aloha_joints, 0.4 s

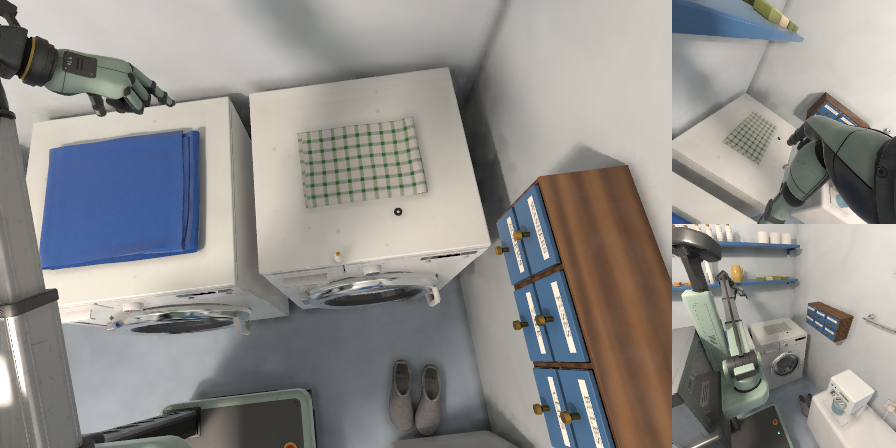R joints -89 114 205 212 -39 -108 75, 171 766 456, 0 0 -100, 100 0 0, 72, tips 15 -12 123, 15 105 124, 6 43 76, -10 39 68. Torso joints 674. Camera 495 321 1034, -2 32 -95, 99 -11 -6
[-1.556, 1.982, 0.205, 0.212, -0.687, -1.887, 1.303, 0.75, 0.015, -0.012, 0.123, 0.015, 0.105, 0.124, 0.006, 0.043, 0.076, -0.010, 0.039, 0.068, 0.674]

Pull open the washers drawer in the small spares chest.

[-1.479, 1.976, 0.194, 0.201, -0.670, -1.818, 1.091, 0.55, 0.015, 0.002, 0.124, 0.015, 0.091, 0.125, 0.006, 0.043, 0.074, -0.010, 0.040, 0.066, 0.674]
